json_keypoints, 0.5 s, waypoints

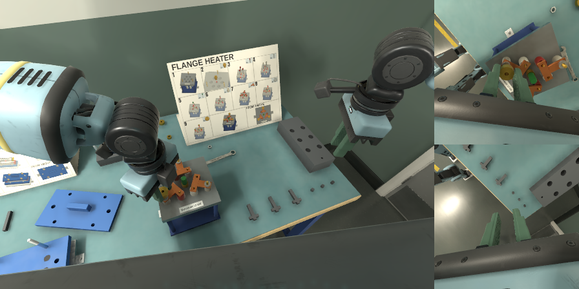R 379 -321 252, 0 -1 -100, 96 -29 0, 23. L 351 89 183, 0 0 -100, 85 -53 0, 23. Base. Head -7 50. Camera 121 -9 614, 63 -8 -77, -12 -99 0
{"right": {"points": [378.7, -320.0, 372.0, 358.5, -315.0, 251.9, 399.4, -327.2, 252.1]}, "left": {"points": [351.0, 88.7, 303.4, 369.5, 77.8, 183.4, 333.0, 100.7, 183.5]}, "base": [0.0, 0.0, 0.000], "head": [-0.121, 0.879]}

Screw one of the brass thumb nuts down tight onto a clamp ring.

{"right": {"points": [378.7, -320.0, 372.1, 358.5, -315.0, 252.0, 399.4, -327.2, 252.2]}, "left": {"points": [351.3, 88.6, 294.2, 359.9, 83.8, 174.2, 343.0, 94.4, 174.2]}}
